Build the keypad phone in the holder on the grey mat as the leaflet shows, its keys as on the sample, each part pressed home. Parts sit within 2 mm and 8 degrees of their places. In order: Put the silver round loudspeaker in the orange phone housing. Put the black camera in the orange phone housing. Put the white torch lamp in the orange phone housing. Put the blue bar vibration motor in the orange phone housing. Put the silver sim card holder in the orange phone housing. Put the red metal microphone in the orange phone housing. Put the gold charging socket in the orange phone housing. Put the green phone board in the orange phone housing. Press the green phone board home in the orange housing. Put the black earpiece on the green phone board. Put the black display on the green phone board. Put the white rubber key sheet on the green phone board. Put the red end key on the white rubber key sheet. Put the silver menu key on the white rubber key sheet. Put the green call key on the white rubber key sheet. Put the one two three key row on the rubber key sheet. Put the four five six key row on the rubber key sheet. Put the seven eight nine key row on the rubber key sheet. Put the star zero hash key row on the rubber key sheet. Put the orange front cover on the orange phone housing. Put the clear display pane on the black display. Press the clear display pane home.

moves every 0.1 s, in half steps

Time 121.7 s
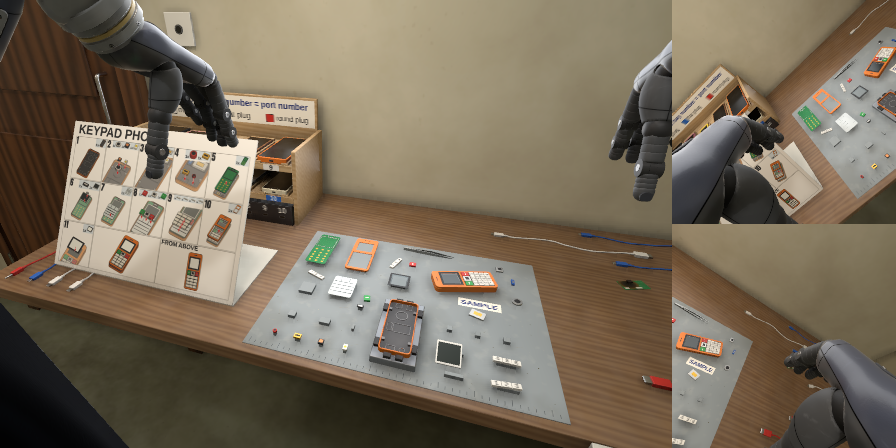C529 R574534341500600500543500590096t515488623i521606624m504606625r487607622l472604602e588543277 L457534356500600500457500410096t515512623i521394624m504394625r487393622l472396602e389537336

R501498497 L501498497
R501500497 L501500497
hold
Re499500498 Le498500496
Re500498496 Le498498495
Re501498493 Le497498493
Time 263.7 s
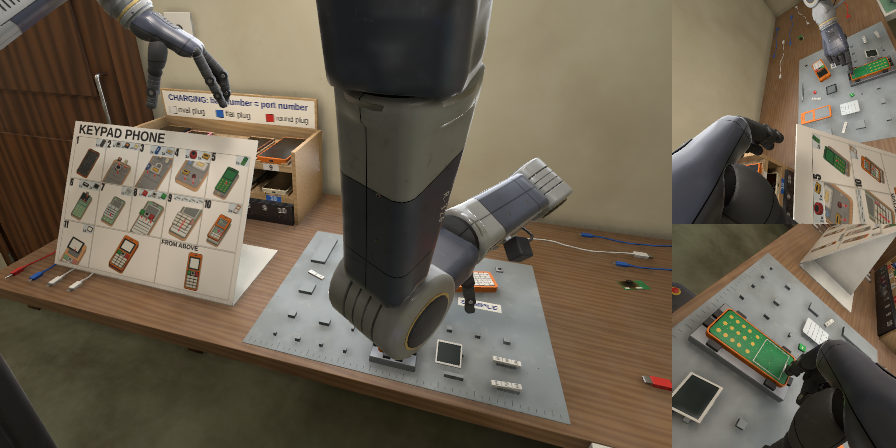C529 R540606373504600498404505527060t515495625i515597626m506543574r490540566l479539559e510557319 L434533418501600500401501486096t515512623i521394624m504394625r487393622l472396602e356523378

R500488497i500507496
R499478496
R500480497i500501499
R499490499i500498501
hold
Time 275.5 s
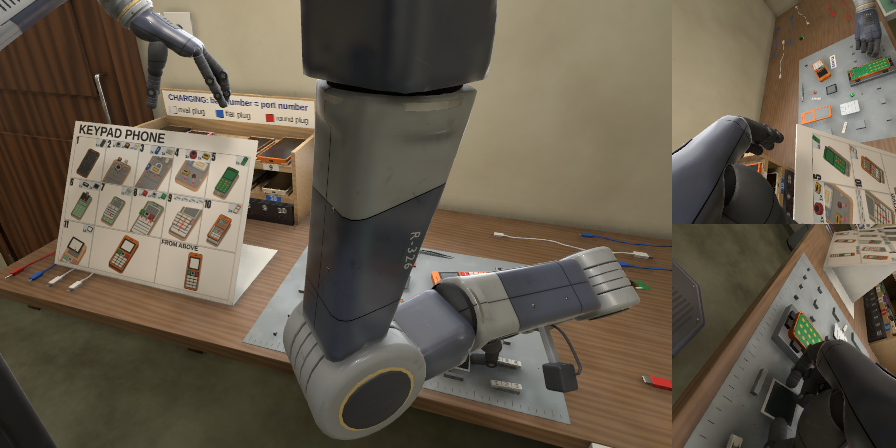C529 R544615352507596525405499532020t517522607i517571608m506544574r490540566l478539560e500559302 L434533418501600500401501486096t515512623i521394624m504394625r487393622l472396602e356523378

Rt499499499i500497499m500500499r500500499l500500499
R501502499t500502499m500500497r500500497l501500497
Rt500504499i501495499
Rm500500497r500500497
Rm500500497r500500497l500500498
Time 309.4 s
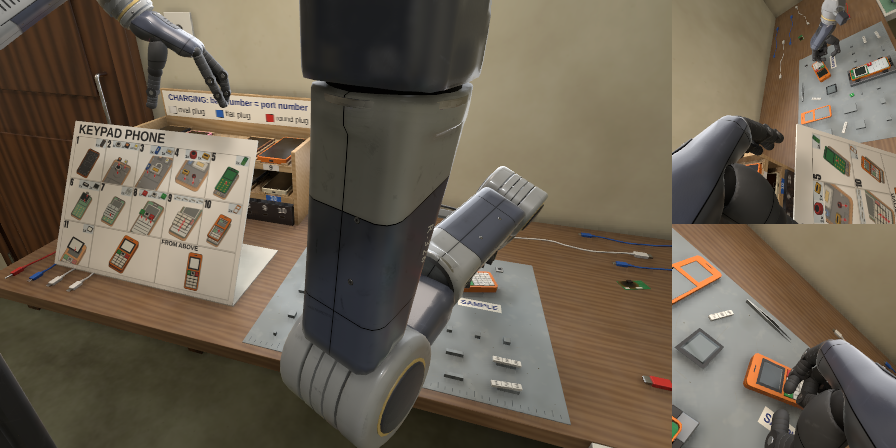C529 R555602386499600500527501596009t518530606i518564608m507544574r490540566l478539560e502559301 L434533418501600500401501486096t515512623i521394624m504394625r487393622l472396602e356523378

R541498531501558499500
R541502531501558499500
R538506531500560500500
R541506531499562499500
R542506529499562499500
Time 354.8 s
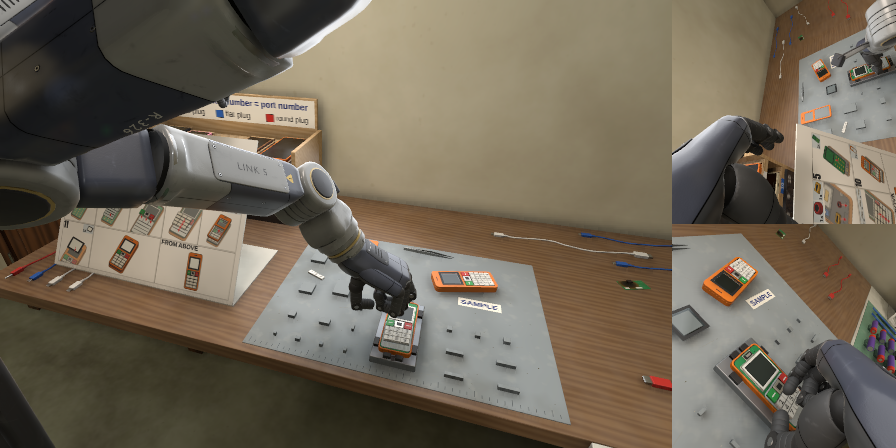C529 R514602365500600500600500499007t517531607i518562608m506544574r490540566l479539559e439520311 L434533418501600500401501486096t515512623i521394624m504394625r487393622l472396602e356523378

R453496574500454500500t500501497i501493496m500500498r500500498l500500499e501504492
R453500574500454500500t500499500i500499500m500500501r499500500l500500501e504508496
R451500575500452500500t500502501m500500501e506510500
R451502575501452501500t500501501i499502501r500500501l500500501e507510507
R451508575503454500500t501505498i501495498m500500498r500500499l500500499e508510515
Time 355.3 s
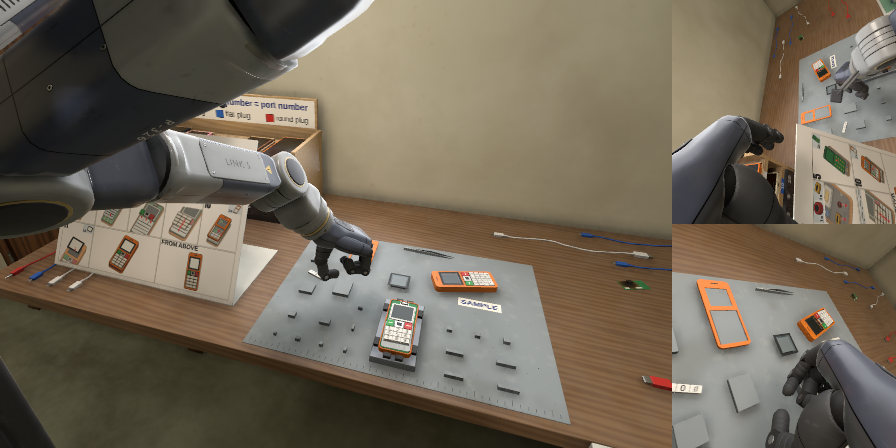C529 R500603387500600499590500543006t517531606i518561607m506543574r490540566l479539560e440522311 L434533418501600500401501486096t515512623i521394624m504394625r487393622l472396602e356523378

R453514574503454500500t500502500i500501500m500501500r501500500l500499500
R453522574501454501500i500501501m500500501
R459526563501456501500m500500501r500500501l500500501
R472530541501462501500
R486528520503474500500
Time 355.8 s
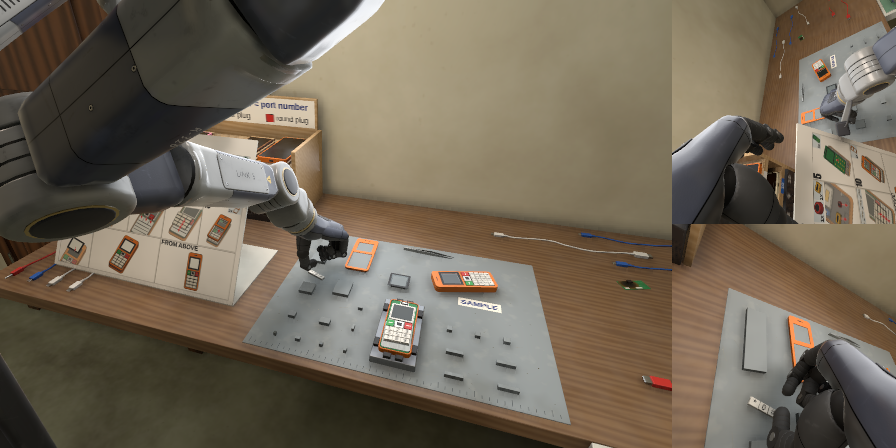C529 R490610403500600499566500575004t517533607i518561608m506544574r490540566l478539560e444526317 L434533418501600500401501486096t515512623i521394624m504394625r487393622l472396602e356523378

R494522505
R499514499501498501500
hold
hold
hold
R503512497500500500500
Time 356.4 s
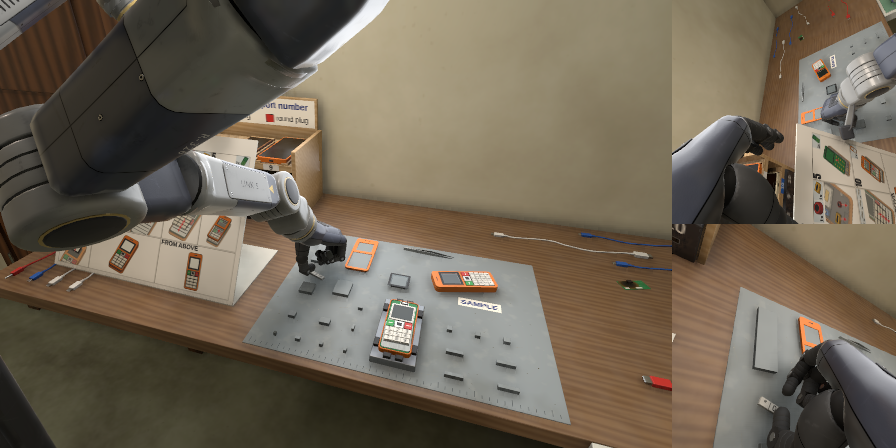C529 R489612404500600500564500576005t517533607i518561608m506544574r490540566l478539560e445528317 L434533418501600500401501486096t515512623i521394624m504394625r487393622l472396602e356523378

R503524495
R503520495
R501512499
R501504499
Re497496505
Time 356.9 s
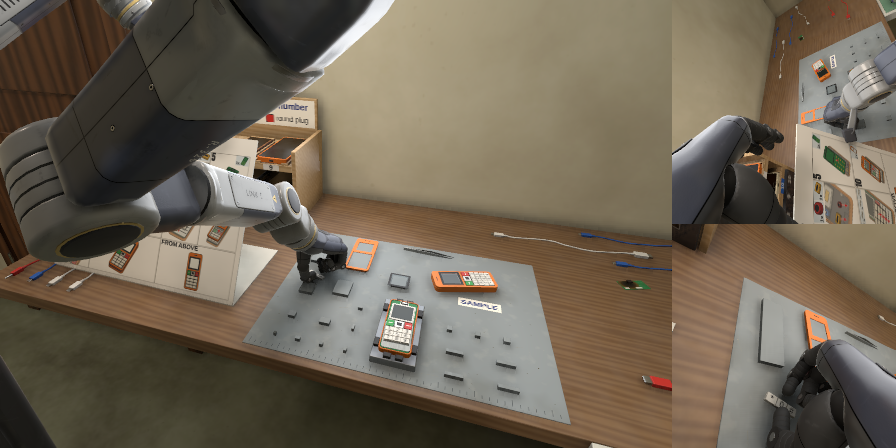C529 R489617404500600500564500576005t517533607i518561608m506544574r490540566l478539560e447530318 L434533418501600500401501486096t515512623i521394624m504394625r487393622l472396602e356523378

hold
hold
Rt500504500i500496500
Rt500505500i500495500
Ri500495500
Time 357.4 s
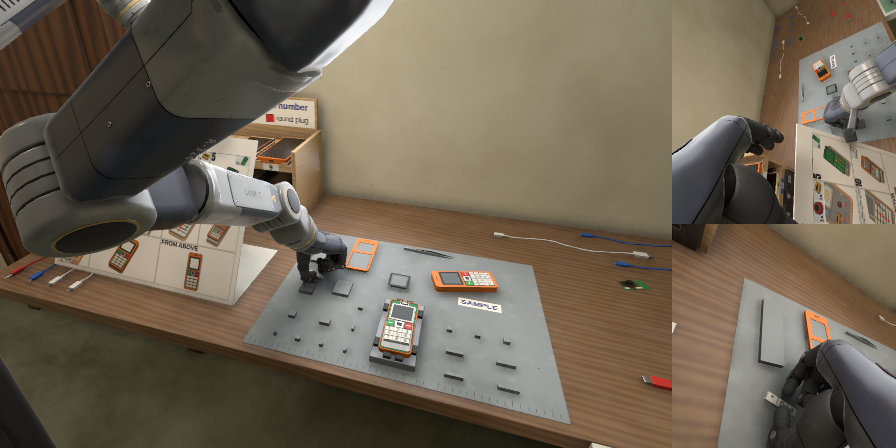C529 R489617404500600500564500576001t517535607i518558608m506543574r490540566l478539560e447530318 L434533418501600500401501486096t515512623i521394624m504394625r487393622l472396602e356523378

Ri501495500
Rt500499500i500497500
Rt501499498i501498498r500500499l501500499
Rt501501497i501497497m500500497r500500497l501500497
hold
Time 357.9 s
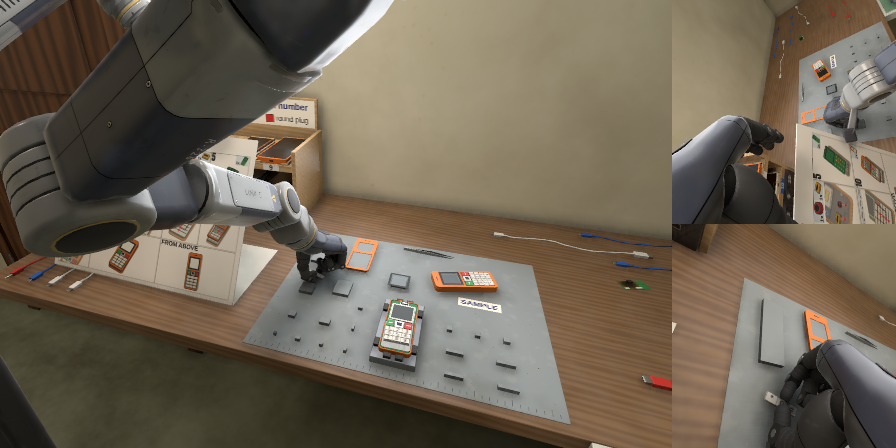C529 R489617404500600500564500576000t518535606i519555607m506543573r490540565l479539559e447530318 L434533418501600500401501486096t515512623i521394624m504394625r487393622l472396602e356523378

Rt500504499i500496499m500500497r500500497l501500497
Rm500500497r500500497l500500497
Rm500500497r500500497
Rm500500497r500500497l500500498
R503492497m500500497r500500497l500501498
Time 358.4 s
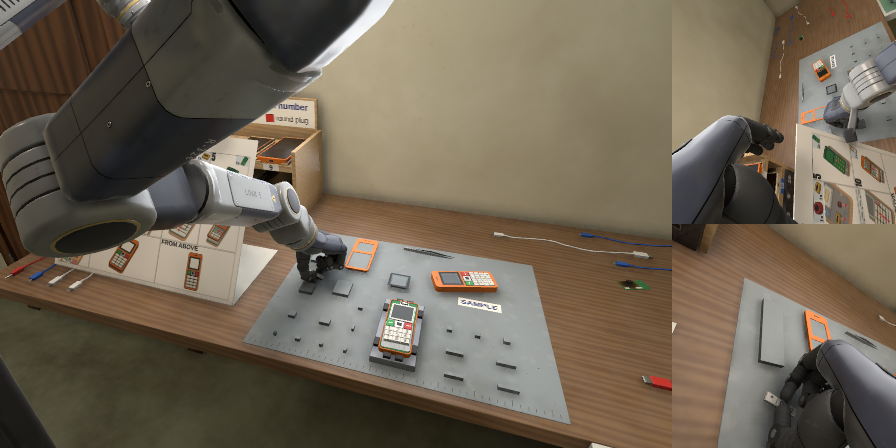C529 R489617404500600500564500576000t518535606i519555608m507544568r490540561l479539555e447530318 L434533418501600500401501486096t515512623i521394624m504394625r487393622l472396602e356523378

R503484497
R506470498m500500497r500501498
R514458495m500501498l500501499
R538452488
R561454478r499501499l500501499
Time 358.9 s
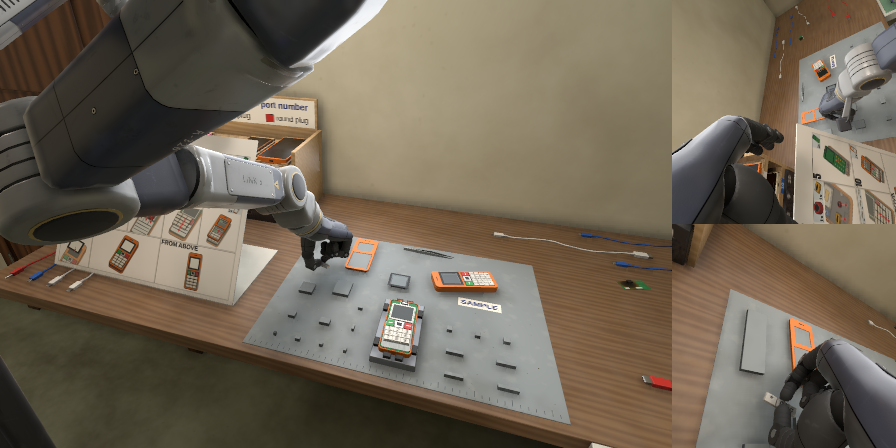C529 R493608403500600500564500576000t517535607i519555608m507544565r490541558l478541553e444526317 L434533418501600500401501486096t515512623i521394624m504394625r487393622l472396602e356523378

R577470472
R582492472
R578520474
R567540476
R544546483
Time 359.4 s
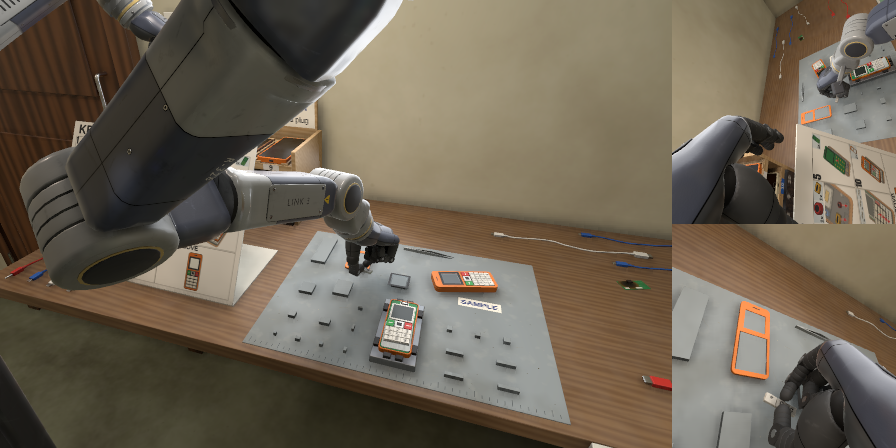C529 R513609396500600500564500577000t517535607i519555608m507545565r490542557l478541552e452537315 L434533418501600500401501486096t515512623i521394624m504394625r487393622l472396602e356523378

R523542490
R509530495
R503516497
R500506497
hold
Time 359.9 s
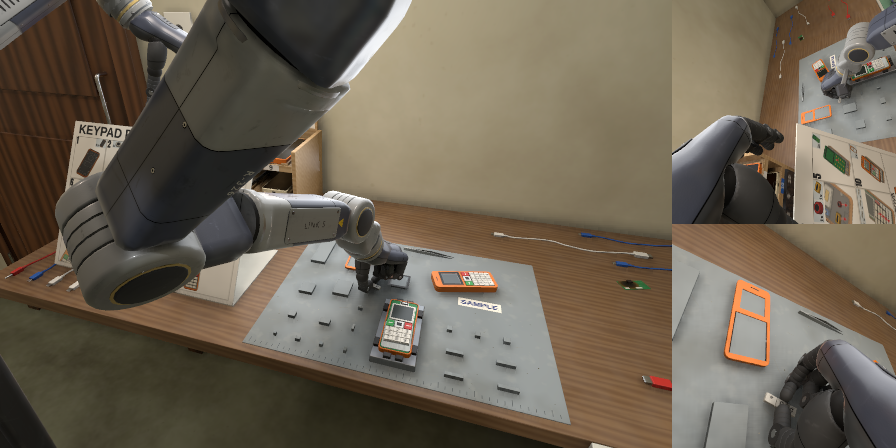C529 R516616395500600500564500576000t517535607i519555608m507545565r490542557l478541552e456540315 L434533418501600500401501486096t515512623i521394624m504394625r487393622l472396602e356523378

hold
R501502499
R500504500i501497498r500501500
Rt500501499i500499499r500501500
R500500500t500499500i500501500r500499500
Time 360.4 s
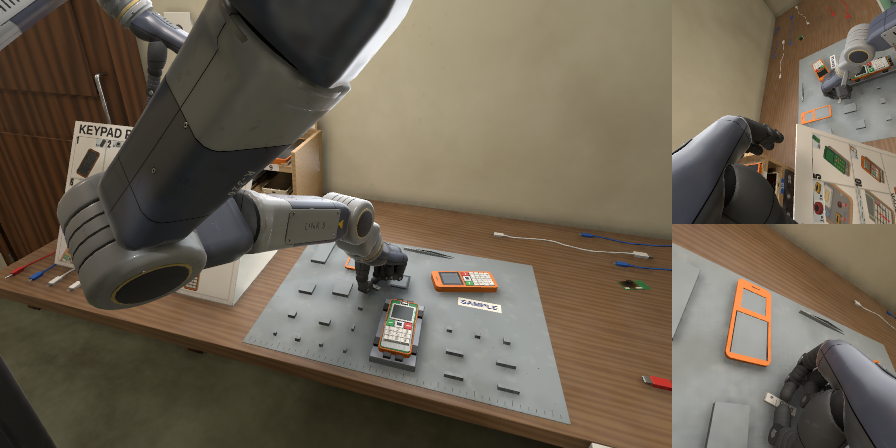C529 R516617395500600500564500576000t517535606i519555608m507545565r490542557l478541552e456540315 L434533418501600500401501486096t515512623i521394624m504394625r487393622l472396602e356523378

Rt500497500i499502500r500499500
Rt500496501i499504500
Rt500498500i499505500m500500502r500500502l500499502
Rt500501500m500501504r500499504l500499504
Ri500502500m500500506
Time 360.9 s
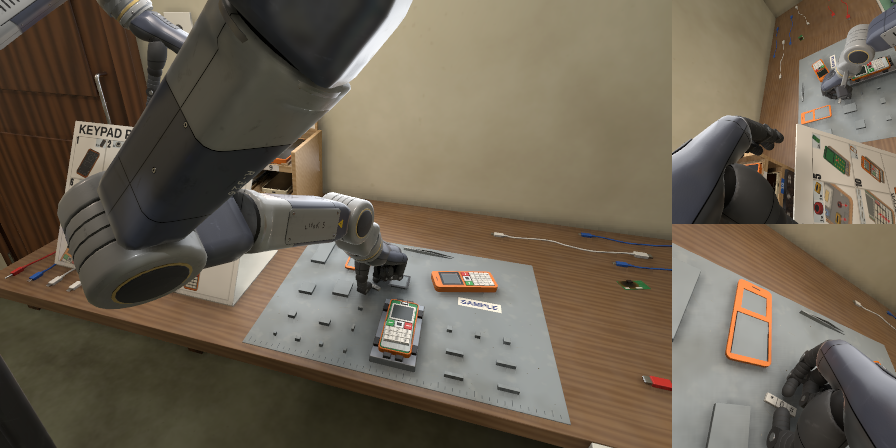C529 R516617395500600500564500576005t517533607i518560608m507545567r490540560l478540555e456540316 L434533418501600500401501486096t515512623i521394624m504394625r487393622l472396602e356523378

R502496496m500500506l500500503
R502484496m500500502r500500502
R500472497m500500502r500500502l501500502
R500478500m500500502
R501492499r500500502
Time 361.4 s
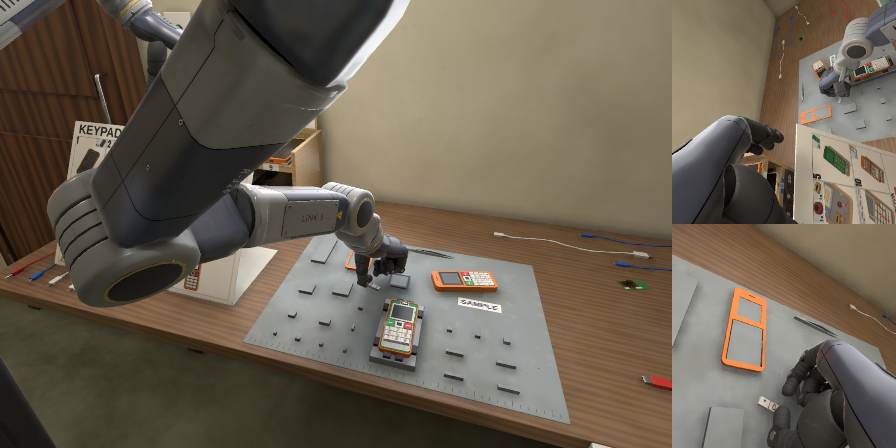C529 R516613395500600500564500577004t517534607i518561608m507544573r490540563l478540558e455539315 L434533418501600500401501486096t515512623i521394624m504394625r487393622l472396602e356523378

Rr500500502l500500501
Rm500499501r500500502l500499501
Rr500500502
hold
R500496497500492500500t500491501i499508499l501500501
R500492497500474500500t499484500i498515499
R501490499500460500500e549544459
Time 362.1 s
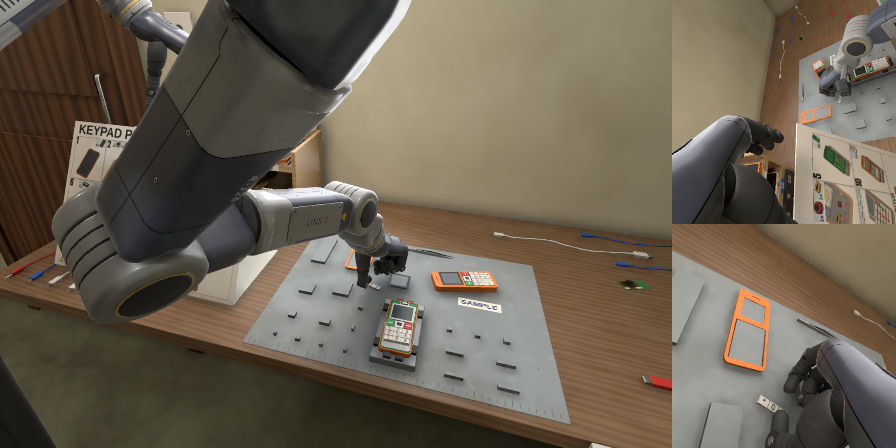C529 R516612395500600500557500582014t517527607i517567607m507543574r490540566l479539560e458543311 L434533418501600499401501486096t515512623i521394624m504394625r487393622l472396602e356523378

R501484499500450500500e548538473
R501482499500444500500e545530487
R499482499501442501500e540524500
R499480499501442501500e536518511
R499480499500442500500e547522511
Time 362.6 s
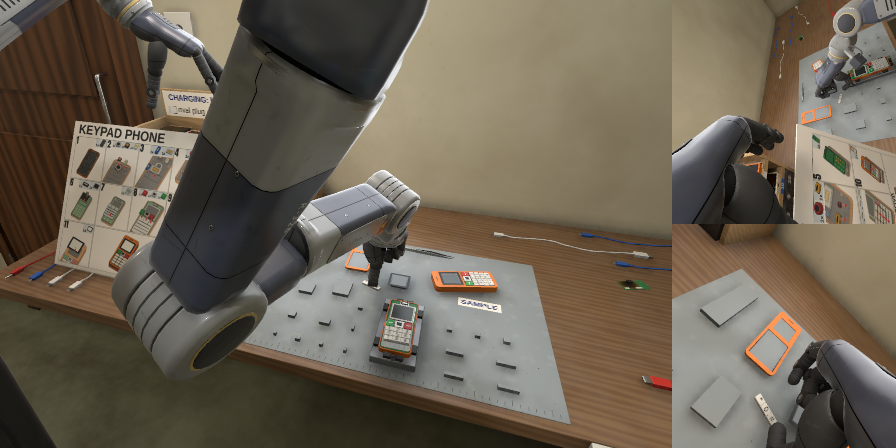C529 R516607396500600500509500600026t516518607i516575607m507543574r490540566l479539560e469550308 L434533418501600500401501486096t515512623i521394624m504394625r487393622l472396602e356523378

R500486500500442500500e572532500
R501494501501442501500e593538493
R501504499501444501500
R500514494499448501500e554512522
R499518496499450501500e510496553
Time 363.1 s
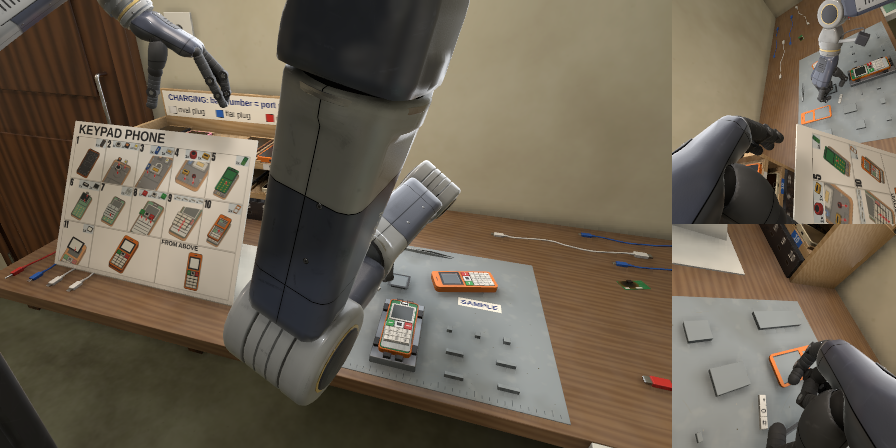C529 R516607396500600499456501590026t516518607i516575607m507543574r490540566l479539560e489557309 L434533418501600500401501486096t515512623i521394624m504394625r487393622l472396602e356523378

R497514500501446501500e496490571
R497512500501446501500e499488571
R501510499500452500500
R503508497500462500500
R503510497500480500500
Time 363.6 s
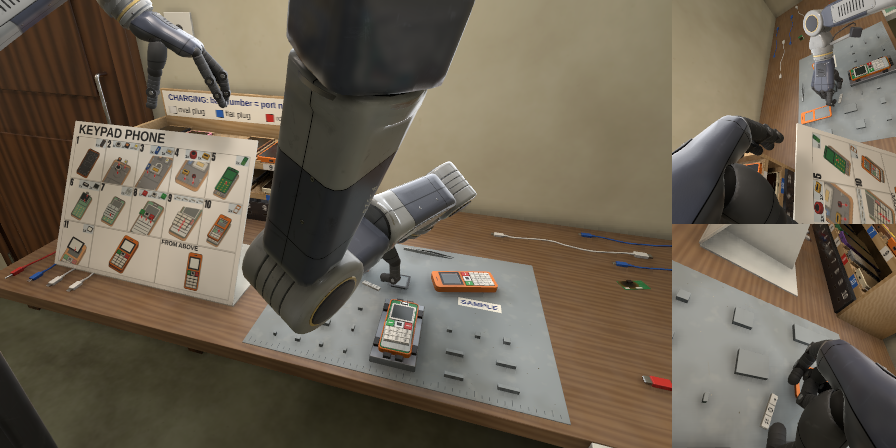C529 R515611396500600500421500561026t516518607i516576607m507543574r490540566l479539560e490555325 L434533418501600500401501486096t515512623i521394624m504394625r487393622l472396602e356523378

R503512497
R502508496
hold
hold
R500512497
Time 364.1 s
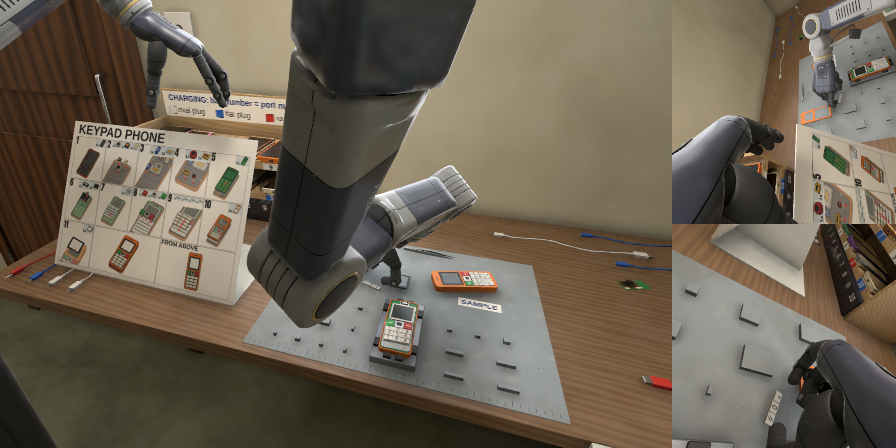C529 R515612396500600500420500559026t516518607i516575607m507543574r490540566l479539560e490555326 L434533418501600500401501486096t515512623i521394624m504394625r487393622l472396602e356523378

R499524499
R500522497
R501512499
hold
R500500497
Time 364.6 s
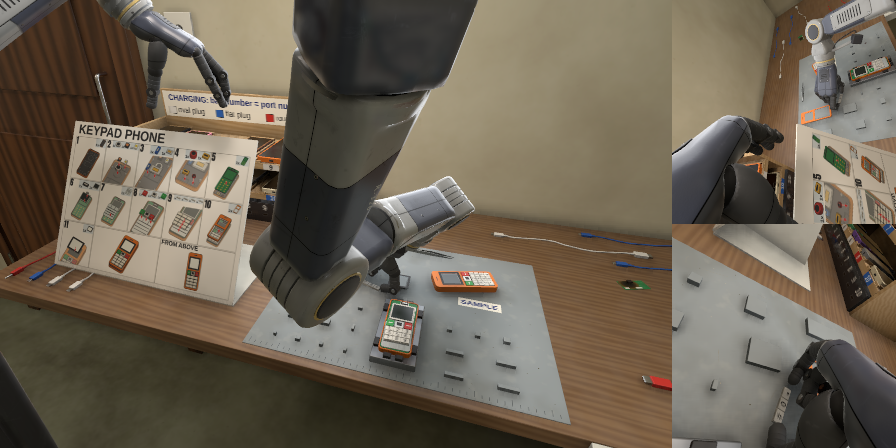C529 R515617396500600499420500560026t516518607i516575607m507543574r490540566l479539560e491555326 L434533418501600500401501486096t515512623i521394624m504394625r487393622l472396602e356523378

hold
hold
Rt500504500i500496501
Rt500505500
Ri500495500
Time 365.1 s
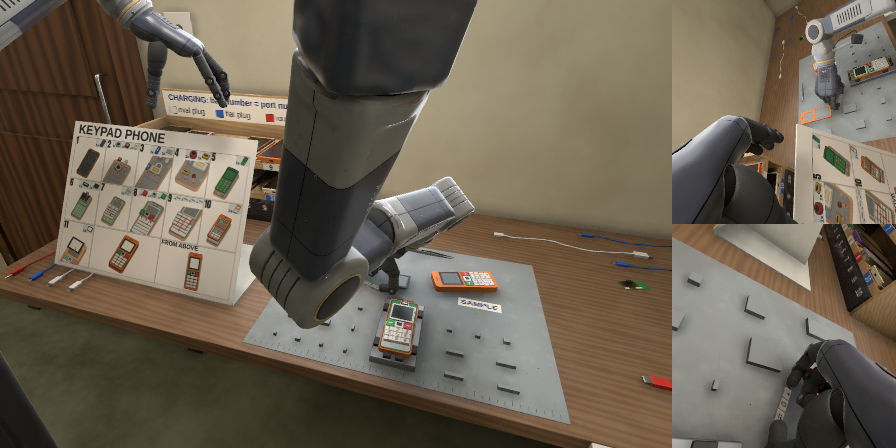C529 R515617396500600499420500560021t516522607i517572608m507543574r490540566l479539560e491555326 L434533418501600500401501486096t515512623i521394624m504394625r487393622l472396602e356523378

Ri501495500
Ri501495500
Rt500498499i500498499r500500499
Rt500501499i500497498m500500497r500500497l500500497
Rt500502499
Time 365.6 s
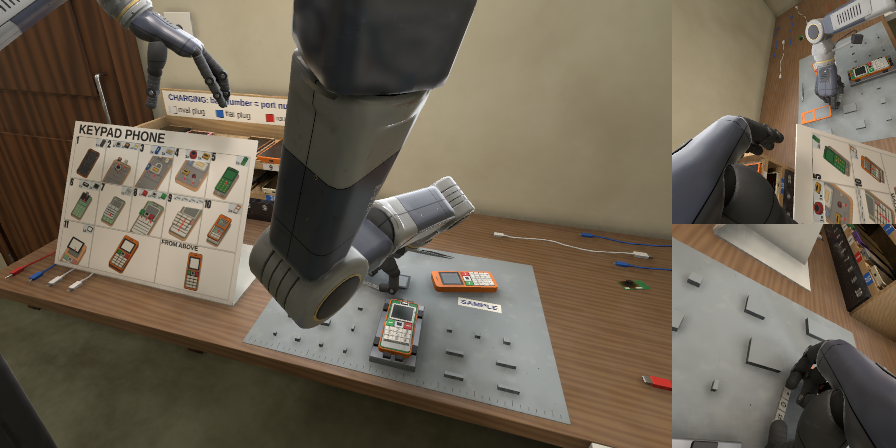C529 R515617396500600499420500560021t516521606i517569607m507544572r490540565l479540558e491555326 L434533418501600500401501486096t515512623i521394624m504394625r487393622l472396602e356523378

Rt501505499i501496499m500500497r500500497
Rm500500497r500500497l501500498
Rt500504499m500500497l501501498
Rm500500497r500500497l501501498
Rm500500497r500500497l500500498
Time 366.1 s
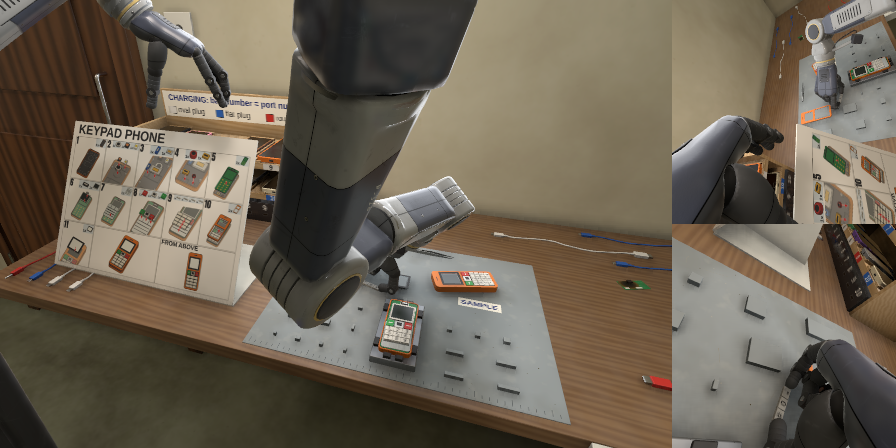C529 R515617396500600500420500560020t517522607i517570608m507544568r490540561l479540555e491555326 L434533418501600500401501486096t515512623i521394624m504394625r487393622l472396602e356523378

R500498497
R500492497m500500497r500501498l500500498
R502484496
R502470490500496500500
R501458480500490500500
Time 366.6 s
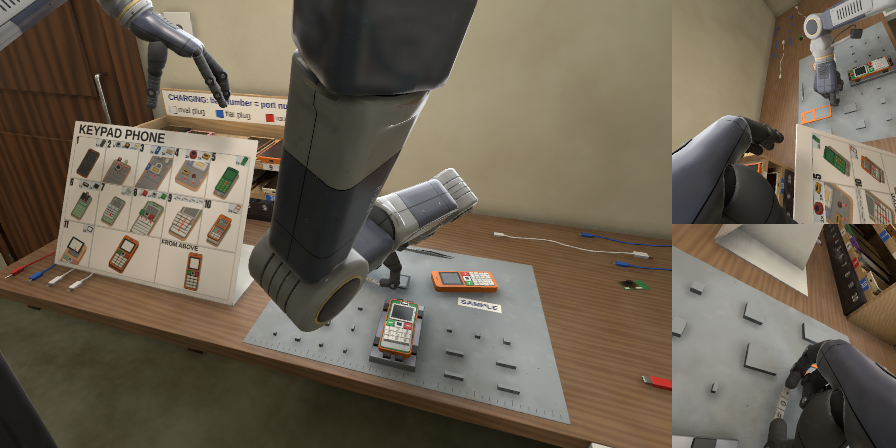C529 R515612395500600499418500558020t517522607i517570608m507544565r490541558l479540553e491555325 L434533418501600499401501486096t515512623i521394624m504394625r487393622l472396602e356523378

R504452459500486500500m500501500r500501499l500501499e501504483
R508456437500484500500e506510465
R512466420501482501500e516514446
R512478412501482501500
R513488409499482501500
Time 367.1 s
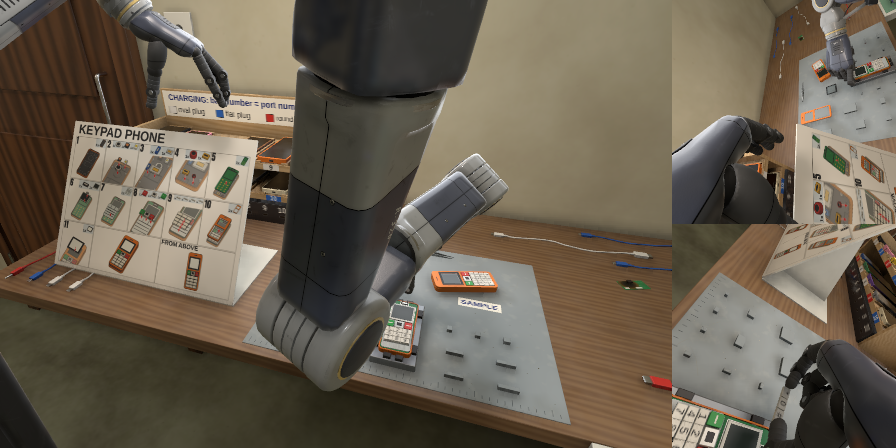C529 R518602376500600501410500544020t517522607i517570608m507544565r490542557l478541552e495558312 L434533418501600499401501486096t515512623i521394624m504394625r487393622l472396602e356523378

R514496407499482501500
R514504410500484500500
R511510413500484500500
R507518430500486503500
R504526454500488503500
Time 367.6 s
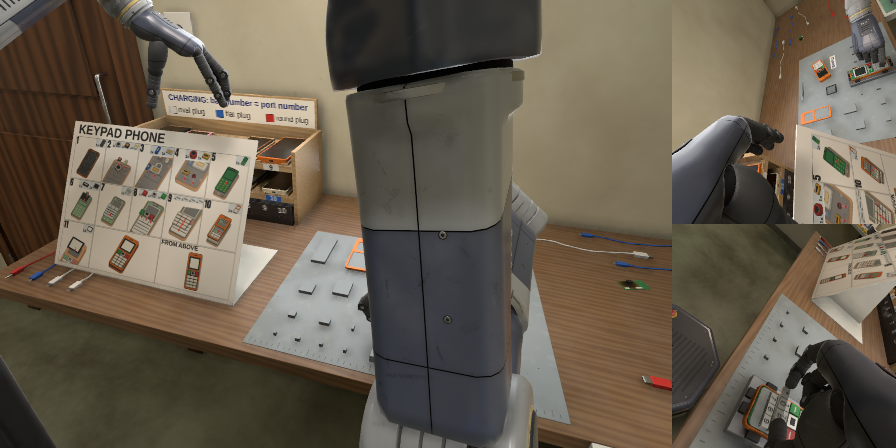C529 R521605355500600500405500530020t517522607i517570608m507545565r490542557l478541552e515555283 L434533417501600500401501486096t515512623i521394624m504394625r487393622l472396602e356523378

R500524479499492501500
R499518493
R499510499
hold
hold
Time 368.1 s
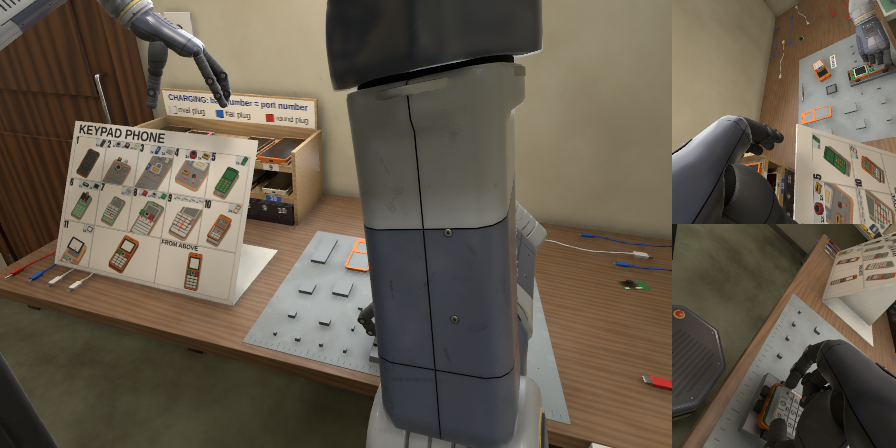C529 R520609353500600500404500528020t517522607i517570608m507545565r490542557l478541552e515555281 L434533418501600500401501486096t515512623i521394624m504394625r487393622l472396602e356523378

R500500494
R500502494
R499504496
hold
hold
hold
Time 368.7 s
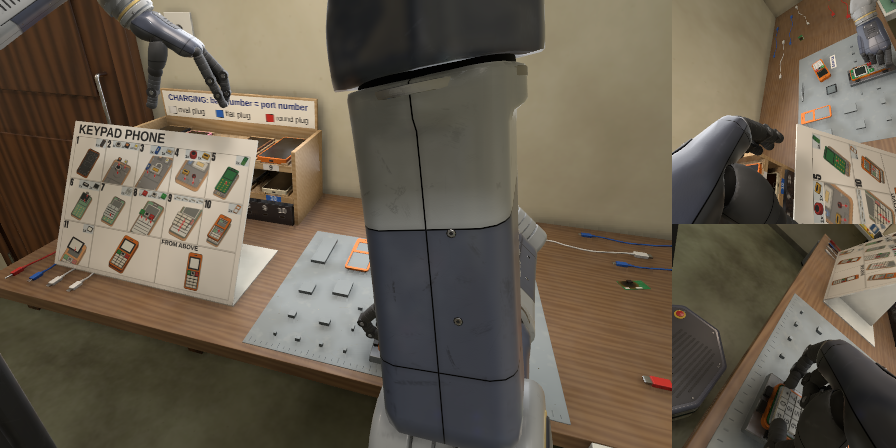C529 R520609353500600500404500528020t517522607i517570608m507545565r490542557l478541552e516554280 L434533418501600500401501486096t515512623i521394624m504394625r487393622l472396602e356523378

R500502500
hold
hold
R499500499
hold
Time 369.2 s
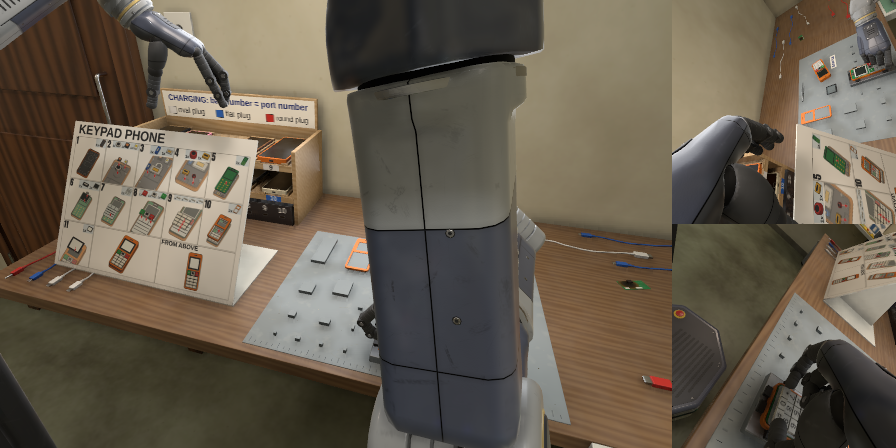C529 R520610353500600500404500528020t517522607i517570608m507545565r490542557l478541552e516555281 L434533418501600500401501486096t515512623i521394624m504394625r487393622l472396602e356523378

hold
R500502497
R500504497
R499504499
R500504500t500503499i500496499r500501500
R500504500t500501500i500499500r500501500
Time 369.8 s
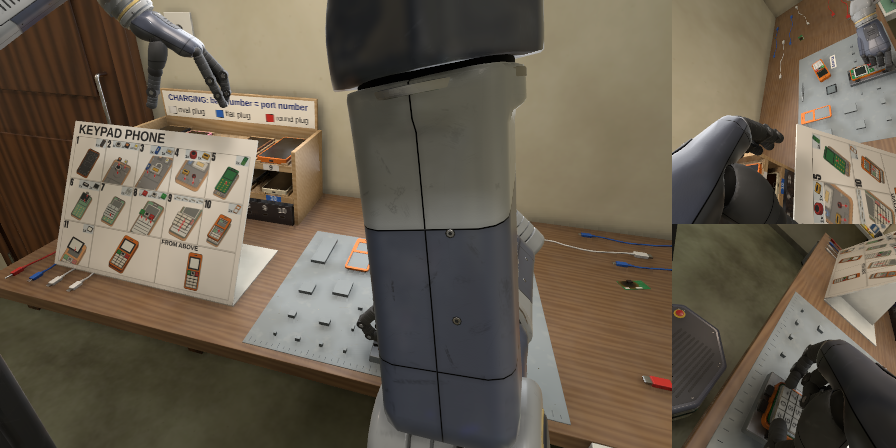C529 R520610353500600500404500528020t517522607i517570608m507545565r490542557l478541552e515555281 L434533418501600500401501486096t515512623i521394624m504394625r487393622l472396602e356523378

Rt500499500i500501500r500499500
Rt500498500i500502500r500499500
Rt500496500i500503500
Ri500503500
Rt500499500
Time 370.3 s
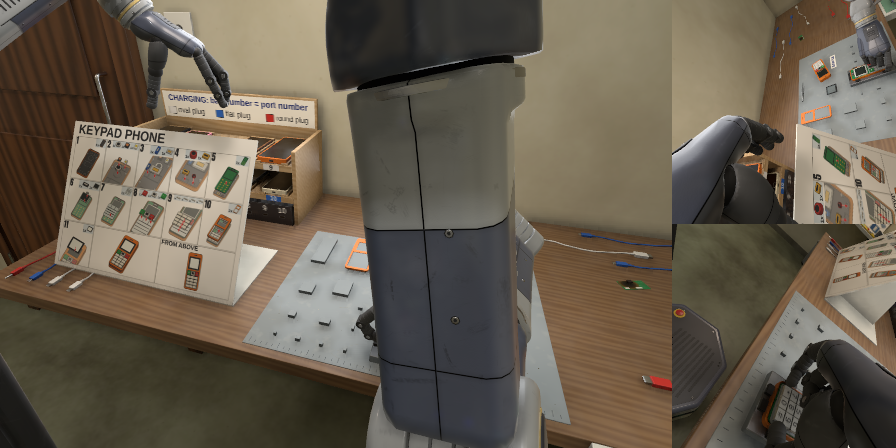C529 R520611353500600500404500528025t517519607i517573608m507545565r490541557l478541552e515555281 L434533418501600499401501486096t515512623i521394624m504394625r487393622l472396602e356523378

Rm500499503r500500502l500499502
R500496497i499501500m500499506
R500478497i499500500m500500506r500499506l500498505
R502464496t499501500m500500506
R502474496r500500504l500500503
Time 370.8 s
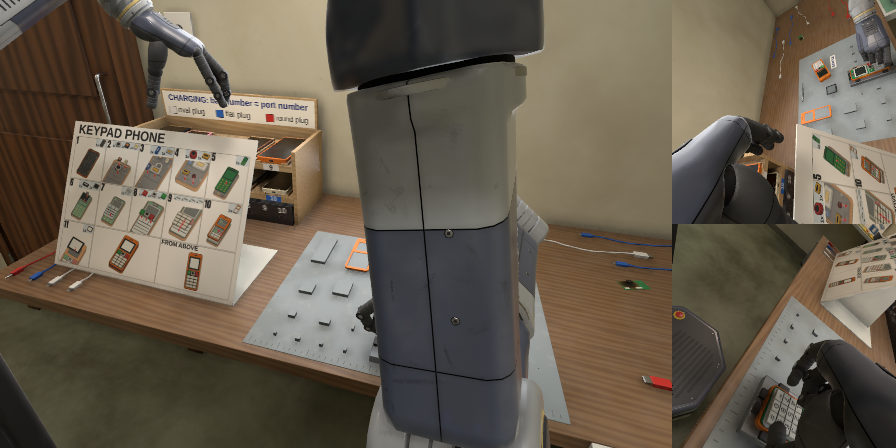C529 R520606353500600500404500528025t516519607i516574608m507544572r490540563l478539557e515555281 L434533418501600500401501486096t515512623i521394624m504394625r487393622l472396602e356523378

R500490497m500500503r500500502l501500502
Rr500500502
Rl500500502
Rl500500502
hold
R499494511t499494502i499506502
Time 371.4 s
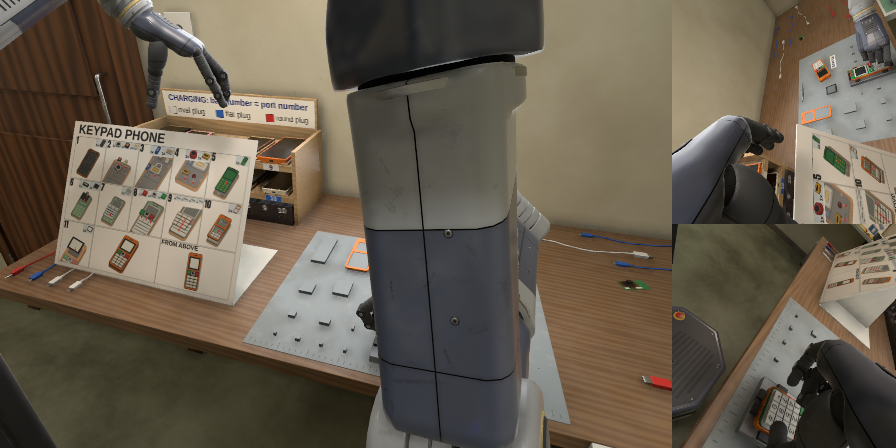C529 R520605353500600499404500528024t516520607i516574608m507544574r490540565l479539560e515555281 L434533418501600500401501486096t515512623i521394624m504394625r487393622l472396602e356523378

R498484531r500500501
R497482545501500499500
R496490549
R492496545e405514610
R489496539e393500624
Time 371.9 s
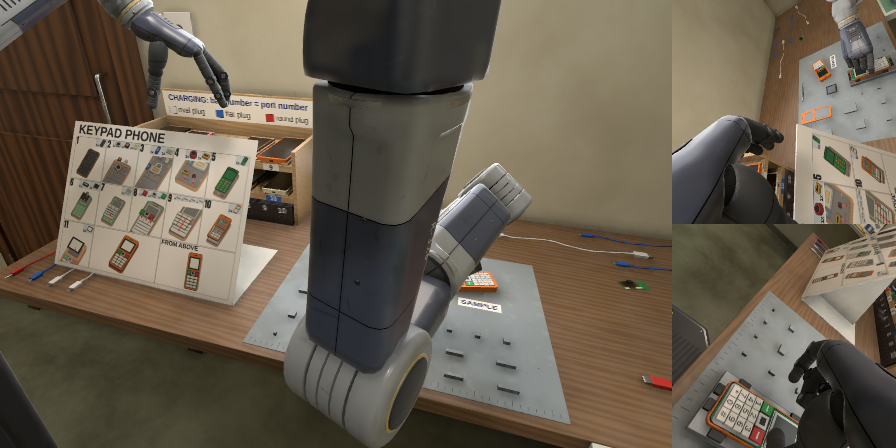C529 R519603366500600500404499528033t515514609i515580610m507544574r490540566l479539560e502559300 L434533418501600500401501486096t515512623i521394624m504394625r487393622l472396602e356523378

R490494541e426488606
R491494562499500499500
R488498586
R487500600
R488500604
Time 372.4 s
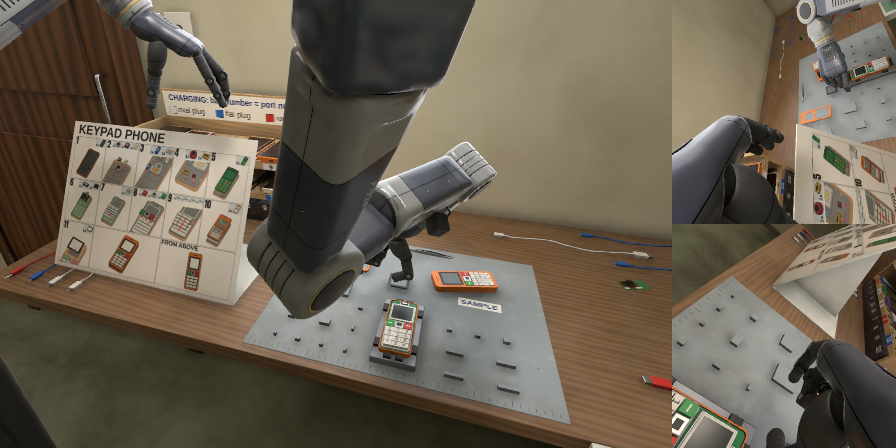C529 R515602387500600499404500528033t515514609i515580610m507544574r490540566l479539560e490554328 L434533418501600500401501486096t515512623i521394624m504394625r487393622l472396602e356523378

R488502604501502499500e502462589
R488506604e508458584
R485512604e521456578
R487520603e534454574
R491526583e540458561
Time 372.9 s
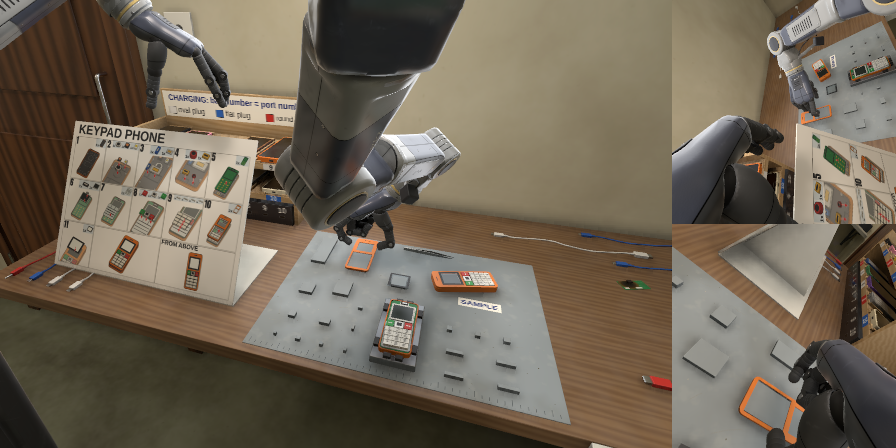C529 R512606417500600499404500528033t515514609i515580610m507544574r490540566l479539560e494542351 L434533418501600500401501486096t515512623i521394624m504394625r487393622l472396602e356523377

R495530558e540468542
R497528530
R498520507
R499510496
R499504496
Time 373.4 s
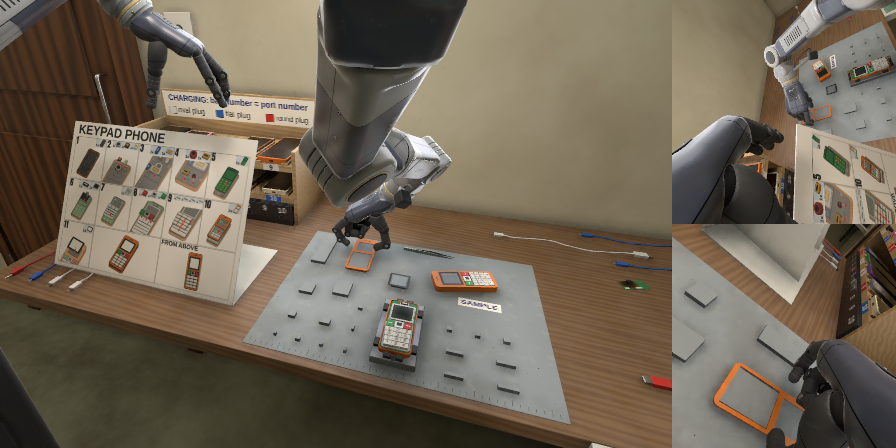C529 R512612423500600500404500529033t515514609i515580610m507544574r490540566l479539560e501537357 L434533418501600500401501486096t515512623i521394624m504394625r487393622l472396602e356523377

hold
hold
R505510493
R506520489
R503518492
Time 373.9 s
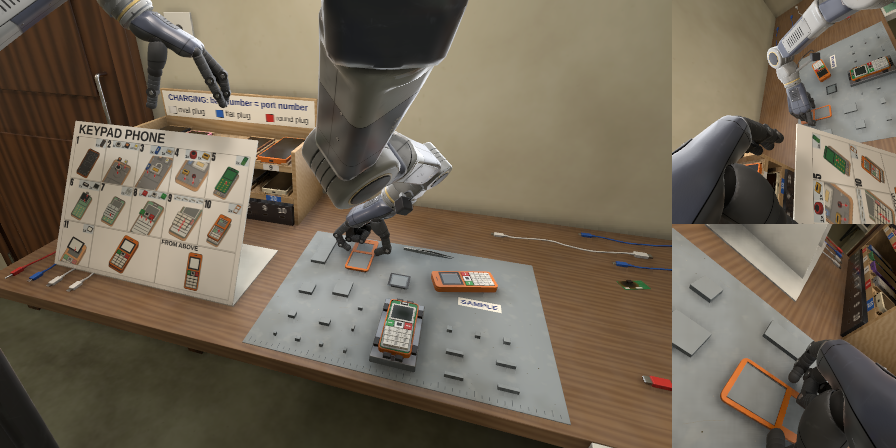C529 R512615422500600500404500529033t515514609i515580610m507544574r490540566l479539560e502538357 L434533418501600500401501486096t515512623i521394624m504394625r487393622l472396602e356523377

R502510496
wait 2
R500498497
hold
Rt501504498i501496498
Rt501505498i501495498
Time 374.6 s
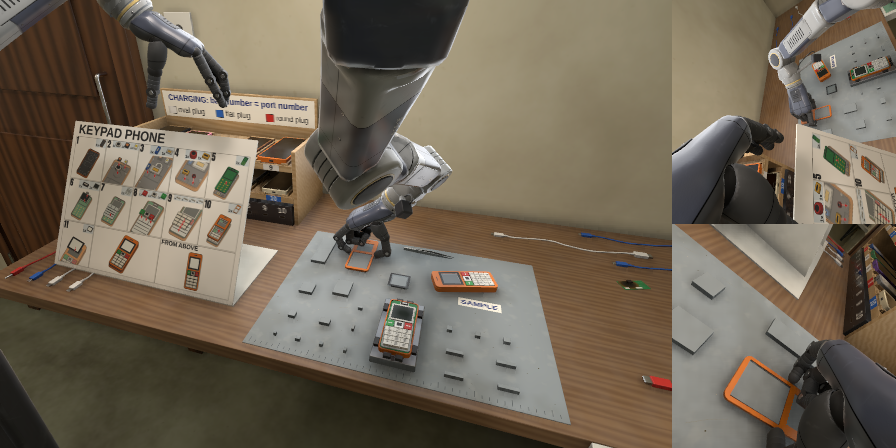C529 R512616422500600500404500529030t516516608i516578609m507544574r490540566l479539560e502538357 L434533418501600500401501486096t515512623i521394624m504394625r487393622l472396602e356523377

hold
Rt500499500i500501500
Rt500501501i500499500m500500499r500500498l500500499
Rt500503500i500498499m500500497r500500497l501500497
hold
Rt500504498i500497498m500500497r500500497
Rt501505498i501495499m500500497r500500497l500500497
Rm500500497
